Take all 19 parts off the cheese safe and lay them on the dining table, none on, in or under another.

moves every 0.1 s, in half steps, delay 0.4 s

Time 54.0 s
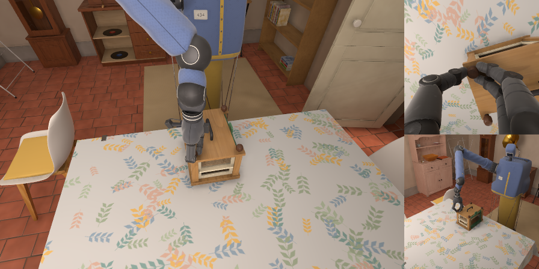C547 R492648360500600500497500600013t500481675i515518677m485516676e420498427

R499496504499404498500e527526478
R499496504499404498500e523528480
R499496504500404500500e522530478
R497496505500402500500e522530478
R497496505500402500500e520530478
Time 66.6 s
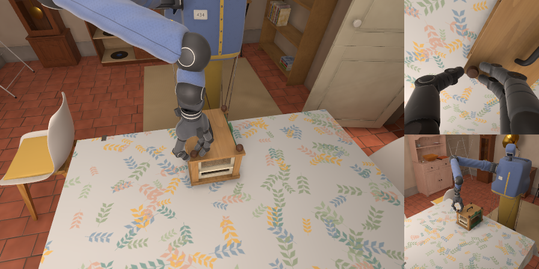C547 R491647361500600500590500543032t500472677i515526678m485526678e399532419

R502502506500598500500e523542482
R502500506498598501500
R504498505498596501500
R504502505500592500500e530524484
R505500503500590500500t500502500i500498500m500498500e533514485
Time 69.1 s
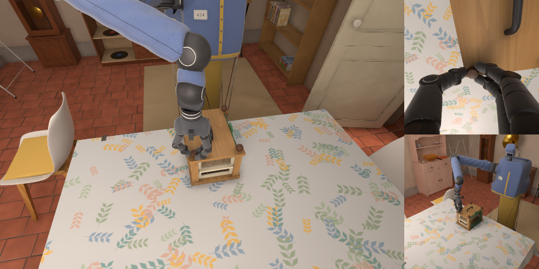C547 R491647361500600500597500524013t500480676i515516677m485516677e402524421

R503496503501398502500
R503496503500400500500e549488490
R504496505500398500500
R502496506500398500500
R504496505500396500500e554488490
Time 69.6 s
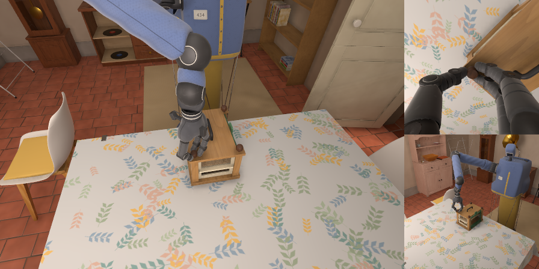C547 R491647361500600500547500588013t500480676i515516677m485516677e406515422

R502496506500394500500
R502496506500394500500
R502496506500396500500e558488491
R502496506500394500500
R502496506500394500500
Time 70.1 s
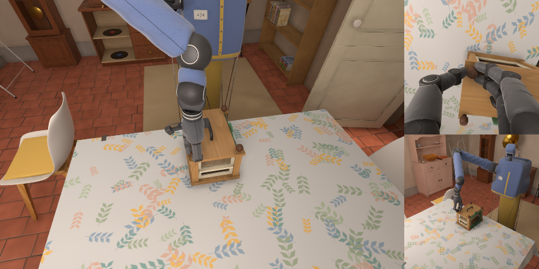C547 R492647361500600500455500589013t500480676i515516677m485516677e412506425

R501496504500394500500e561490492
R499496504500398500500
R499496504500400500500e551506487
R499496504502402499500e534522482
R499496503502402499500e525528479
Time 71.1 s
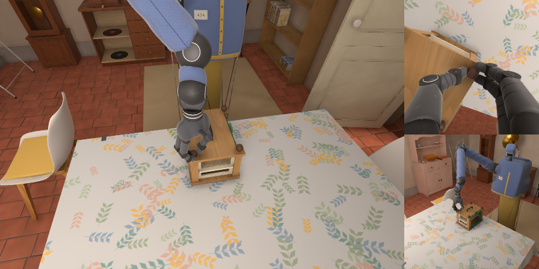C547 R492647361500600500427500431013t500480676i515516677m485516677e424493430

Rt500498500i500504500m500504500
Rt500495499i500508500m500507500
Rt500495500
Rt500498500
R501502504500524500500m500502501e511552469
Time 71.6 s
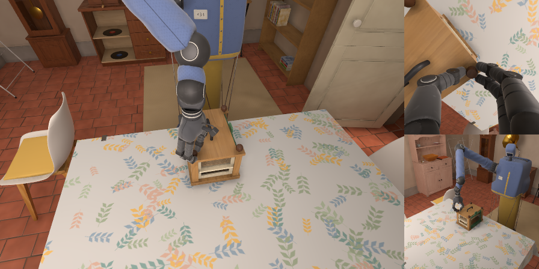C547 R492647361500600499446500416023t500475676i515520678m485520677e420496429

R501500504500564500500
R499502503501594502500
R501500502501604502500m500501500
R504502501500606500500
R503502503498606501500
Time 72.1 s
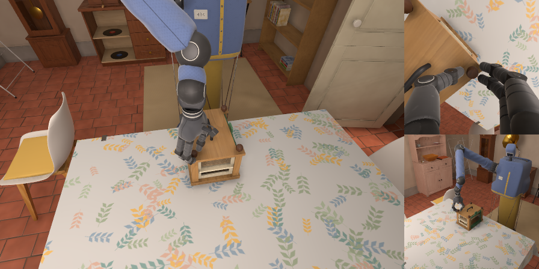C547 R492647361500600500429500429031t500472676i515526678m485526678e416500427

R501500502499604503500
R501500504500602500500e513556470
R503500501500602500500
R503502501498600501500
R501502502501600502500
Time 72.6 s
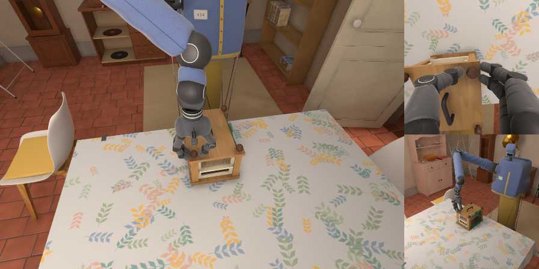C547 R492647361500600500401500517032t500472676i515526678m485527678e409511424

R499502503501602502500e519552475
R501500502500602500500
R501500504498600501500
R499500504499600503500e520548477
R501502504501602502500
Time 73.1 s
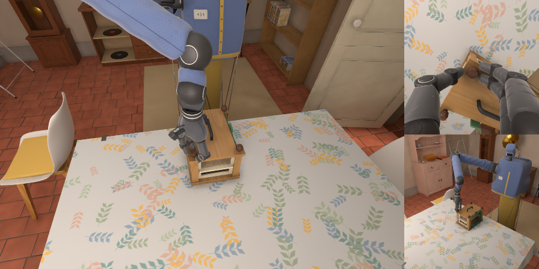C547 R491647360500600500464500593032t500472676i515526678m485527678e404519421

R503500503500602500500e520546478
R499502504500602500500
R499500503498602501500
R499500504500600500500e523542480
R502500506500598500500
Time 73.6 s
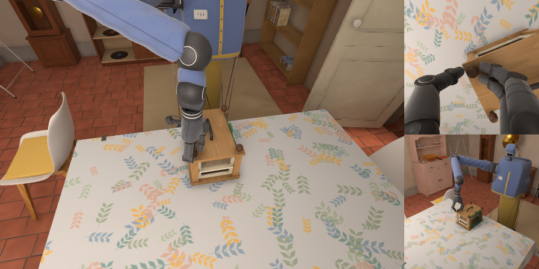C547 R491647361500600500554500584032t500472676i515526678m485527678e401528420

R504500505500598500500
R502502506501598502500e527540480
R501500504501598502500
R501500504498598501500
R502502506498598501500e524536484
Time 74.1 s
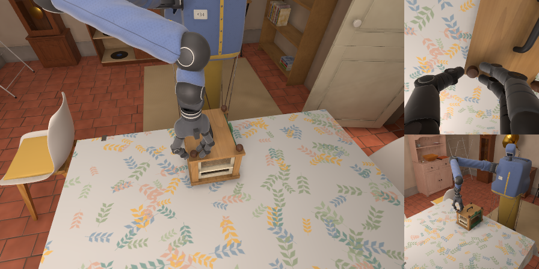C547 R491647361500600500598500518032t500472676i515526678m485527678e398535419

R502500506500596500500
R504498505500594500500
R504500505500592500500e528522484
R504502505500584500500t500506500i500494500m500493500e534504487
R503500503500564500500t500511500i500489500m500488500e539484489
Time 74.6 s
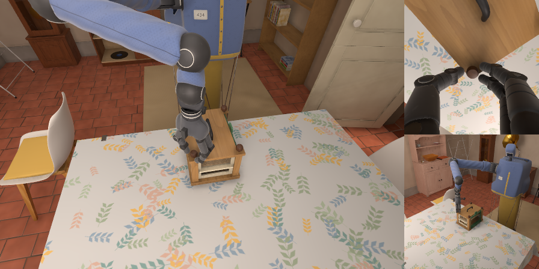C547 R491647361500600500575500434032t500472676i515526678m485527678e397540418

R503500503500542500500t500507501i500493501m500493500e539482489
Rt500505498i500497499m500496498
Rt500514493i500492496m500491495
R501500502500500500500t500524488i500484493m500483493
Rt500526487i500482492m500482492
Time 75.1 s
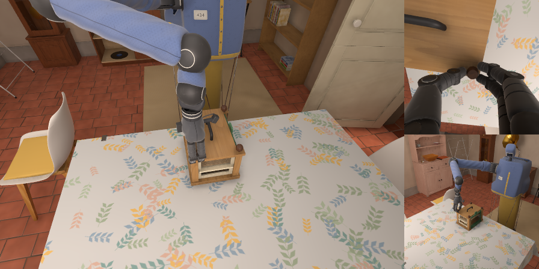C547 R491647362500600500518500402018t500479677i515519678m485519678e398536419

R503496501500486500500t500526487i500482493m500482493
R501496502500448500500m500482493e534500489
R501496502500416500500
R501496502500402500500
R501496502500398500500e538492487
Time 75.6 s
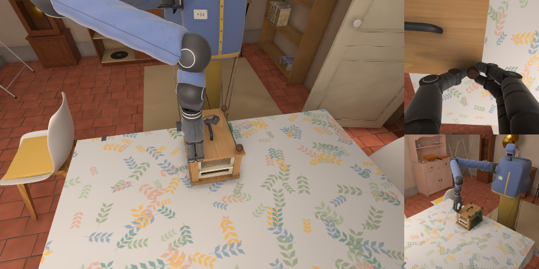C547 R491647362500600500525500403013t500481675i515516676m485516676e398535419

R501496502500396500500
R501496502500398500500e542488488
R503496501501398502500
R503496501501398502500e549486488
R503496501500398500500
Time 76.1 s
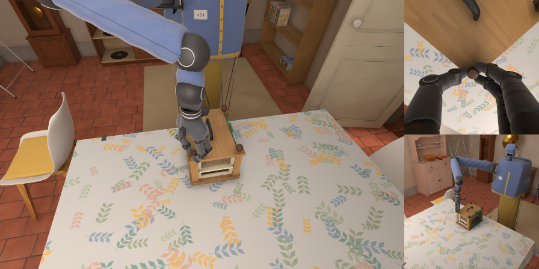C547 R491647361500600500587500451013t500481675i515517677m485517677e399529420

R503496501500398500500e547488489
R501496502501398502500
R503496501501400502500
R503496503500398500500e551490487
R503496503500398500500
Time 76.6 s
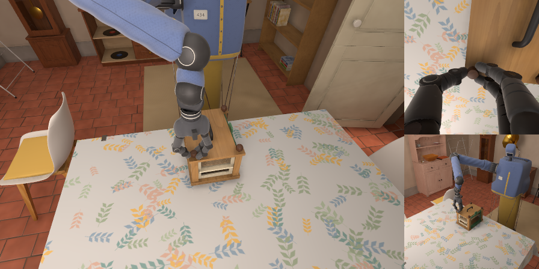C547 R491647361501600500591500542013t500481675i515517677m485517677e402521422

R503496503500398500500e555488488
R503496503500398500500
R501496504500398500500e556486490
R501496504498396501500
R501496504498394501500
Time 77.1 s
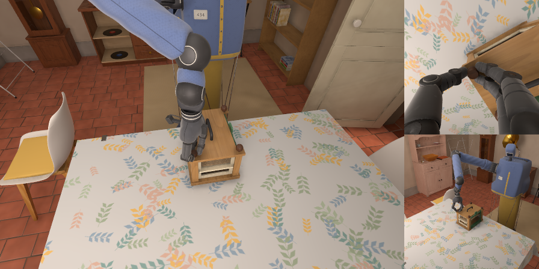C547 R491647360500600500512500599013t500481675i515517677m485517677e407513423

R501496504500394500500e561486492
R501496504500394500500
R501496504500394500500
R501496504500392500500e563490492
R501496504499396498500
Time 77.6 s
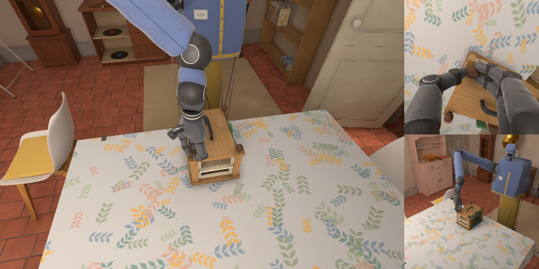C547 R492647361500600500432500573013t500481675i515517677m485517677e415503426

R499496504499400498500
R499496503500402500500e544512485
R499496503500402500500e534522480
R499496503500402500500e522528478
R499496503499416498500t500514494i500491496m500491497e515536474
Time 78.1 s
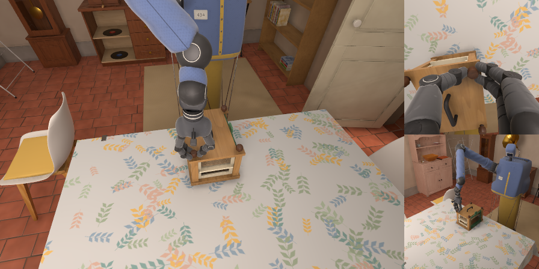C547 R492647361500600500401500487013t500481675i515517677m485517677e423494429

R501496502500438500500t500501500i500499500m500499500e501550470
R501496502500462500500t500499500i500501500m500501500e500554468
Rt500498500i500503500m500503500
Rt500498499i500504499m500504499
R503500503500500500500t500496499i500506500m500506500
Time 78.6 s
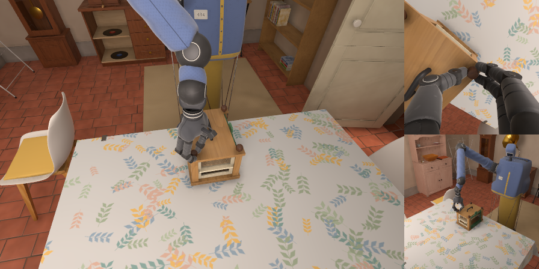C547 R492647362500600499440499420015t500480676i515517677m485517677e422495429

Rt500494500i500506501m500507501
Rt500496501
R501500502500524500500i500503501e499562465
R503500501500564500500e465604453
R499502503500594500500
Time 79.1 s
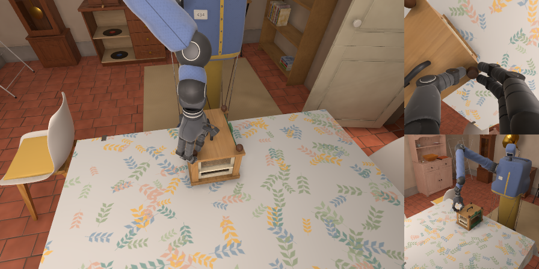C547 R492647361500600499446499416029t500473676i515524677m485525678e420496428

R499504503500604500500
R503500503501606502500
R503500503501606502500
R503502501500606500500
R500502500498604501500
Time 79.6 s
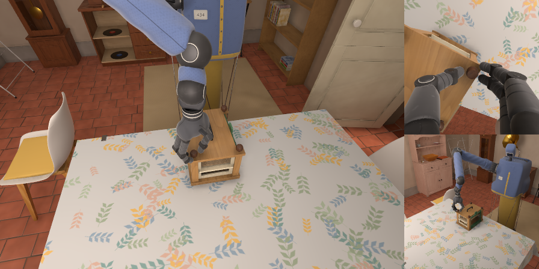C547 R492647361500600500408500460032t500472676i515526678m485526678e409509424

R498502501499602503500e519550475
R501500502501598502500
R501500504500592500500
R499500504500590500500e525530481
R499502503498594501500
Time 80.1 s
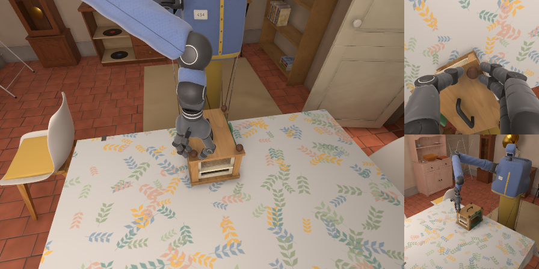C547 R491647360500600500420500560032t500472676i515526678m485526678e404519422

R503498501498596501500
R501502504500600500500e521550476
R501500504500602500500
R499502504501600502500
R499502504500600500500e523544480
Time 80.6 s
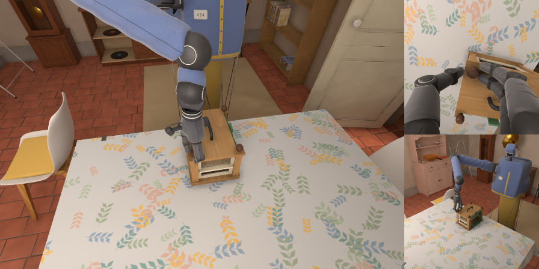C547 R491647360500600499484501599032t500472676i515526678m485526678e401525421

R501502504500600500500
R501498504500600500500
R499500504501600502500e525544479
R500502506501602502500
R504500505498600501500e525538481
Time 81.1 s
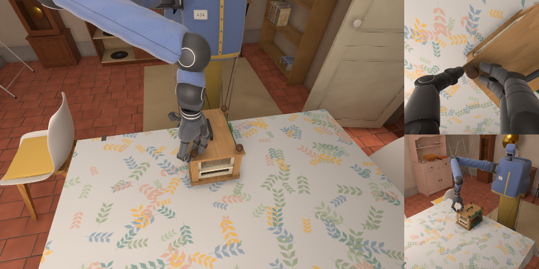C547 R491647361500600500569500572032t500472676i515526678m485526678e399532419

R502502506498588501500t500508500i500492500m500492500e528522484
R501500504500564500500t500502500i500498500m500498500e537488490
R501498504500538500500t500511496i500491497m500491497e539480491
Rt500505500i500495500m500495500
Rt500498501m500497501
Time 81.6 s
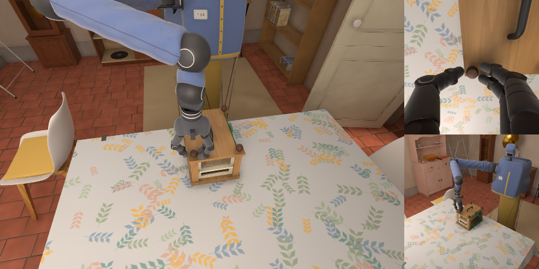C547 R491647361500600499600500492029t500474677i515525678m485525678e397537418

Rt500504499i500498500m500499500
Rt500515493i500490495m500490495
R501502504500478500500t500524489i500483493m500484493
R503500503500440500500t500520491i500486494m500487495
R503498503500410500500t500518493i500487495m500489496e540494487
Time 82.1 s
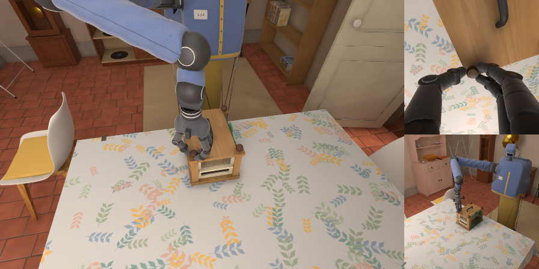C547 R491647361500600500597500475019t500478676i515519678m485519678e398532419

R503498503500400500500t500516494i500488496m500490497
R503498503500398500500t500515494e544490487
R501500504501398502500t500515494i500489496m500491497
R503500503501400502500e547488489
R501498504500400500500t500514495
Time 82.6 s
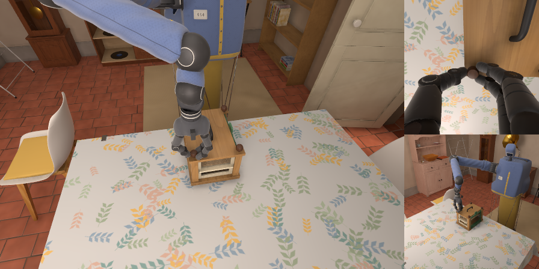C547 R491647361500600500592500539016t500479675i515519677m485518677e399528420

R501498504500398500500
R501500504500400500500i500490497e549490488
R501500504500400500500m500492497
R501498504500398500500
R501500502501398502500e553488489
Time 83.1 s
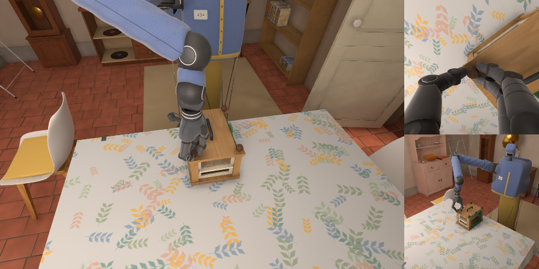C547 R491647360500600500525500597017t500479676i515519677m485518677e403521421

R501500502501396502500
R501498504500396500500e554486490
R499500503500396500500
R499500503500396500500
R499498503500396500500e556488490
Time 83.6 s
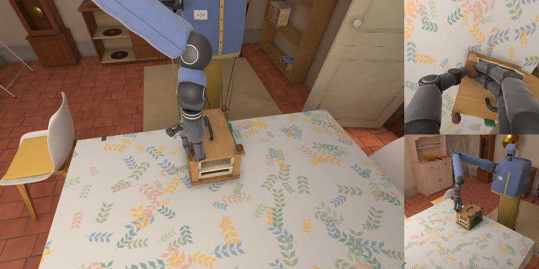C547 R492647361500600500436500577017t500480676i515519678m485518677e409512423

R499500503500394500500
R501500502500394500500
R501498502500396500500e563490492
R498498501500396500500
R499498503500400500500
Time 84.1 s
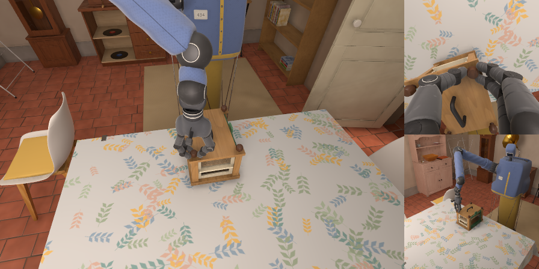C547 R492647361500600500400500491017t500479676i515519678m485518677e415502426

R501494502500420500500e536518482
R500492500500450500500e510540473
R500494500500474500500e508544472
hold
hold
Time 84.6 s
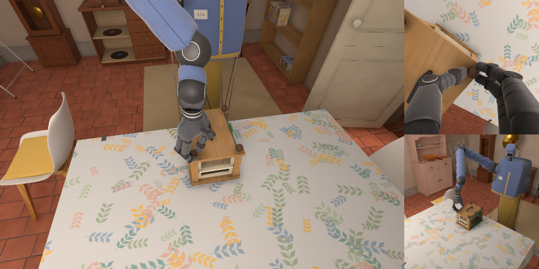C547 R492646362500600500437500423017t500480676i515519678m485518677e422494429

hold
R504478499e515530480
R507458496500506500500e504536480
R521460482500520500500i500488495m500491497e511558465
R537480466500536500500e540570451
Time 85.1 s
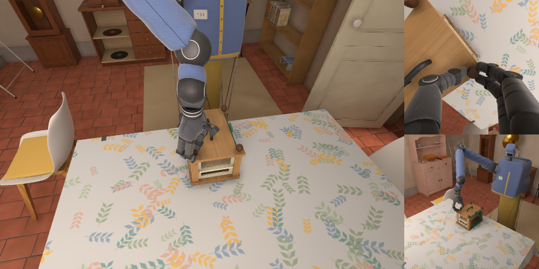C547 R492645361500600500446500416017t500480676i515519678m485518677e420496428

R548506454501558502500e566578444
R552526453499576503500e578586442
R547540459498586501500e574594444
R540544463498588501500
R534548468498588501500
